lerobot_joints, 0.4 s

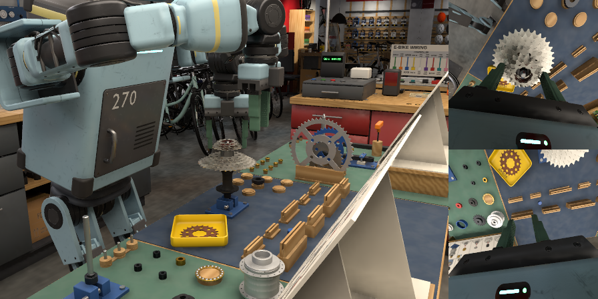R joints 115 26 -90 88 -79 95 -117, 498 -116 272, 0 0 -100, 0 100 0, 35. L joints 111 19 -97 115 95 -83 32, 352 27 181, 0 0 -100, 88 47 0, 75. Torso joints 493. Camera 833 -931 451, -44 86 -26, 89 45 0
{"right_j1.pos": 115.3, "right_j2.pos": 26.5, "right_j3.pos": -90.5, "right_j4.pos": 88.4, "right_j5.pos": -79.4, "right_j6.pos": 94.9, "right_j7.pos": -117.4, "right_grip.pos": 32, "left_j1.pos": 110.9, "left_j2.pos": 19.2, "left_j3.pos": -96.7, "left_j4.pos": 114.5, "left_j5.pos": 94.6, "left_j6.pos": -83.4, "left_j7.pos": 32.4, "left_grip.pos": 68, "t1.pos": 492.7}

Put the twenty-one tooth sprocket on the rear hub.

{"right_j1.pos": 115.3, "right_j2.pos": 26.5, "right_j3.pos": -90.5, "right_j4.pos": 88.4, "right_j5.pos": -79.4, "right_j6.pos": 94.9, "right_j7.pos": -117.4, "right_grip.pos": 41, "left_j1.pos": 110.8, "left_j2.pos": 19.4, "left_j3.pos": -96.8, "left_j4.pos": 114.7, "left_j5.pos": 94.4, "left_j6.pos": -83.3, "left_j7.pos": 32.4, "left_grip.pos": 59, "t1.pos": 492.7}
